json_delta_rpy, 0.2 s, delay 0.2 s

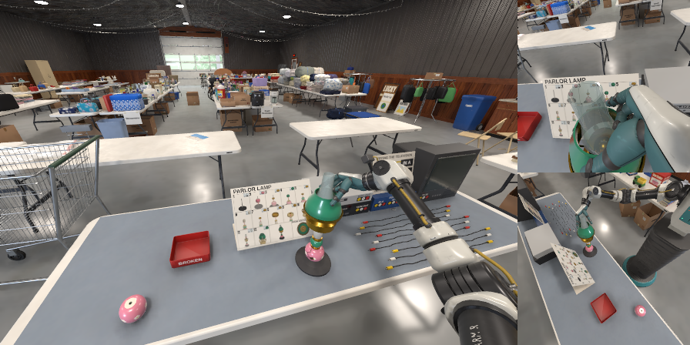R 537 -518 1114, 24 66 -71, 94 -34 0, 68, tips 15 -10 124, 15 103 125, 6 43 74, -10 40 66, -22 39 59. Base. Camera 81 -43 1530, 81 -35 -47, -40 -92 0

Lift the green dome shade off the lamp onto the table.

{"arm": {"grip": 0.62, "thumb": {"thumb_x": -0.2, "thumb_y": 8.5, "thumb_z": 1.1}, "index": {"index_x": -0.1, "index_y": -7.6, "index_z": 1.2}}}
